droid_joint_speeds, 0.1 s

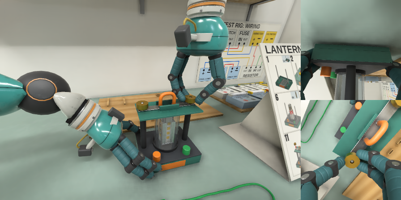R joints 111 65 -104 113 105 -68 28, 413 -184 976, 0 0 -100, 81 59 0, 17, tips 0 -17 145, 12 17 146, -12 17 146. L joints 71 39 -80 94 -83 34 54, 417 -76 844, -3 -72 -70, 100 -3 0, 103, tips 0 61 146, 12 -59 147, -12 -59 147. Torso joints 486. Base. Head -16 24. Camera 197 -25 1077, 88 -25 -41, -27 -96 0

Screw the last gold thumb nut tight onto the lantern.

[0.18, -0.04, -0.25, 0.01, 0.08, 0.15, 2.00, 0.98, 0.000, 0.013, -0.006, 0.000, -0.011, -0.009, 0.000, -0.013, -0.001, 0.00, 0.00, 0.00, -0.01, 0.00, 0.00, -0.01, 0.30, 0.000, 0.000, 0.000, 0.000, 0.000, 0.000, 0.000, 0.000, 0.000, 0.001, 0.000, 0.000, 0.00, 0.00, 0.00]
